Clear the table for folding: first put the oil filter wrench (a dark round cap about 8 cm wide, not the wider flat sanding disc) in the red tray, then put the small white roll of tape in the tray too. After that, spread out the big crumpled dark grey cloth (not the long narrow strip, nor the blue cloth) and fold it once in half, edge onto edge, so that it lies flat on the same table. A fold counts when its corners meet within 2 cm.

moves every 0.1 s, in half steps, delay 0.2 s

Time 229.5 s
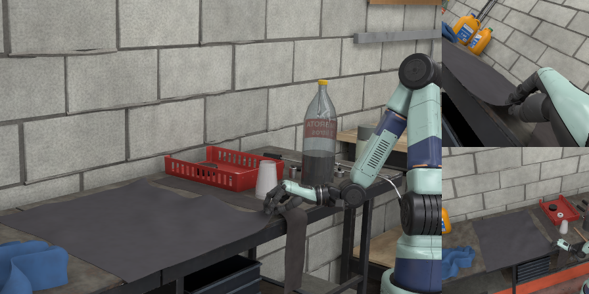C512 R539643709426567501433426500000t511540625i524548625m507553627r490540559l479539553e639545714

Rm497476485r499501498
Rl500501499
Rr499501499
Rr500502499l500501500
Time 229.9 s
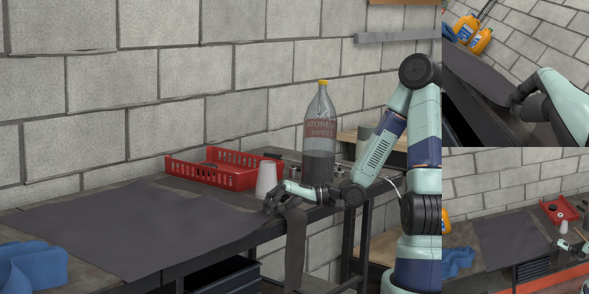C512 R539643709426567501433426500000t508541625i523547625m507554628r490542557l479540552e639545715

Rl500501500
Rt513542477
hold
hold
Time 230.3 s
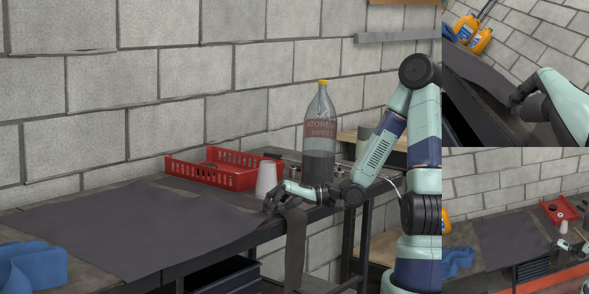C512 R539643709426567501433426500000t506542624i523546624m507554628r490543556l478541551e639545715

hold
hold
hold
hold
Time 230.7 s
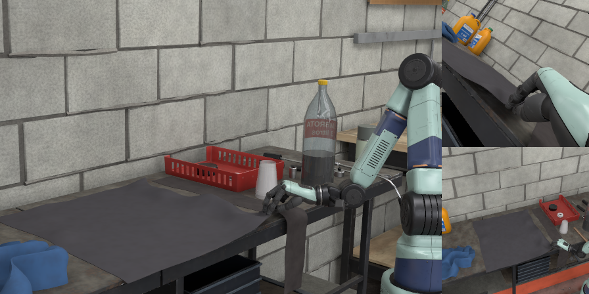C512 R539643709426567501433426500000t504544623i522544623m507555628r490543556l478542551e639545715

hold
hold
Ri496488493
hold
hold
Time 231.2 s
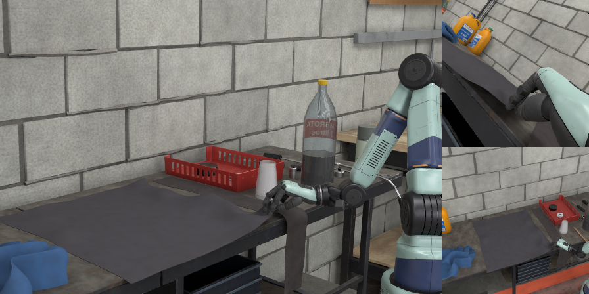C512 R539643709426567501433426500000t501547622i521540622m508556628r490543556l478542551e639545715

hold
R481474493506492502500
R460448486513486507500
R442424477520478509500e504476440
R433412472524474511500e504478440
R432408472526472511500t519535481
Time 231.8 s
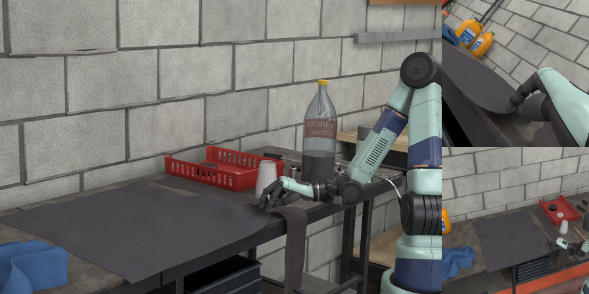C512 R535639708425566500434425495000t500548621i521539621m508556628r490543556l478542551e639544711

R429406473528472512500
R429406473526474511500
R429404473526474511500
R432408472526472511500
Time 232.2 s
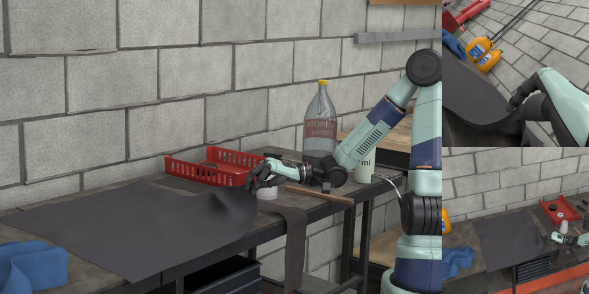C512 R523622703421561497442423471000t499549621i520538620m508556628r490543556l478542551e640540700

R435414473526474511500
R444424474528480504500
R452434473532488494500
R461448473535496485500
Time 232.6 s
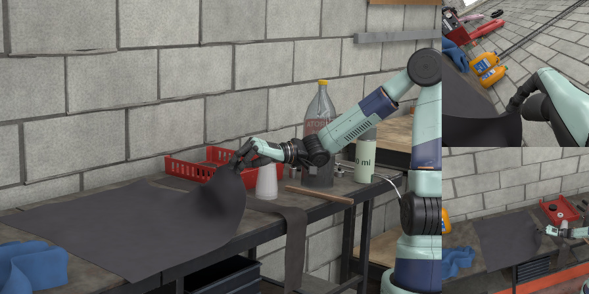C512 R513609699418558494451426455000t499549620i520538620m508555628r490543556l478542551e639539698

R469458474537500479500
R473466474538504477500
R478470473540506476500
R477472475540506476500
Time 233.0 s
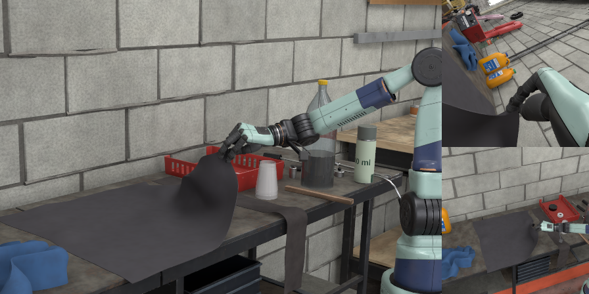C512 R507601695424564503447440440000t499549620i520538620m508555628r490543556l478542551e639537688

R479472476540506476500
R480474478535506478500
R483478481529504483500
R489484490519504490500
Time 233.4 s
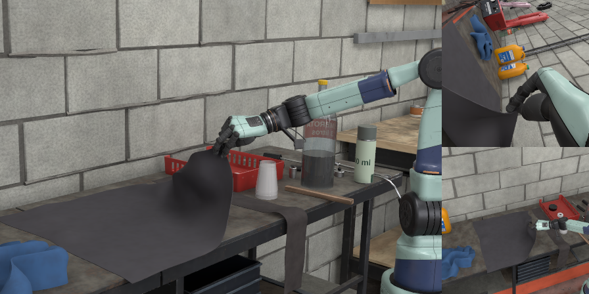C512 R503597691434572523438465430000t499550620i520538620m508555628r490543556l478542551e639536677

R494490494510502495500
hold
hold
R500500500
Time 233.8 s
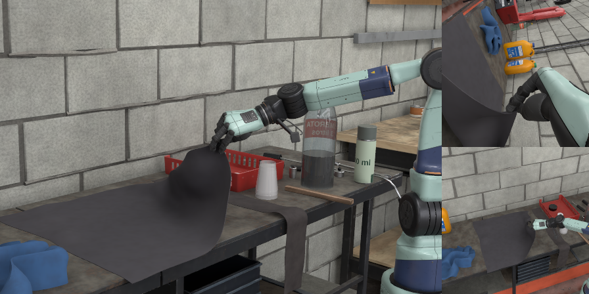C512 R502595690438573530435474429000t499550620i520538620m508556628r490543556l478542551e639536676

hold
R498500499
R481502481505498498500
R459502460510494495500
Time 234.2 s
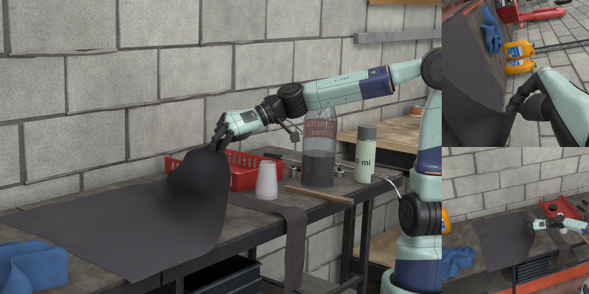C512 R502595690438573530435474429000t499550620i520538620m508556628r490543556l478542551e640536676

R442502443513492492500
R435502439513492492500
R435502439515494493500
R441502445513494494500
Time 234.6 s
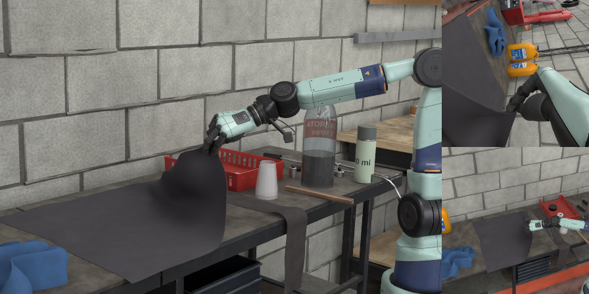C512 R496595684440573532436480426000t499550620i520538620m508556628r490543556l478542551e636537684

R448502450512494496500
R454502456510494495500
R458502457510494495500
R455502454510494495500
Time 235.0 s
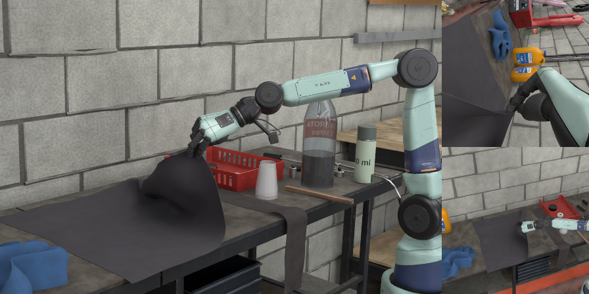C512 R487596676441573535438488422000t499550620i520537620m508556628r490543556l478542551e626538688

R452502449512494496500
R445502445513494494500
R439502438515494493500
R428502428516492491500
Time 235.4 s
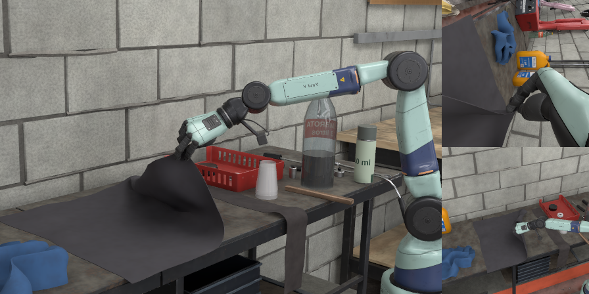C512 R479596669443573537440494420000t499550620i520537620m508556628r490543556l478542551e618539681

R419504416518490491500
R417510411520490490500e407546408
R419516410520490490500e409556402
R424524409518492491500e417562399
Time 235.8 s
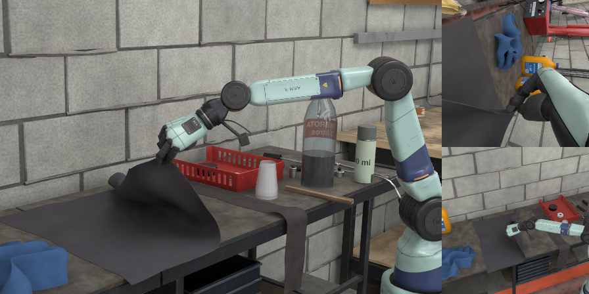C512 R466597656445572542445506417000t499550620i520537620m508555628r490543556l478542551e602545666

R430532410512496496500e425568401
R436542410507500498500e436570405
R445550410504504499500e445574404
R449556410502506501500e452578402
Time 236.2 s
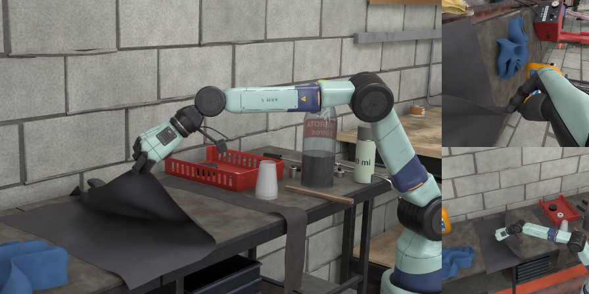C512 R455601644447571546447515416000t499550620i520537620m508556628r490543556l478542551e591552654

R454562409502506501500e456586402
R456564408499506502500e459594407
R458566409499506502500e457600417
R458568409499508502500e456604432
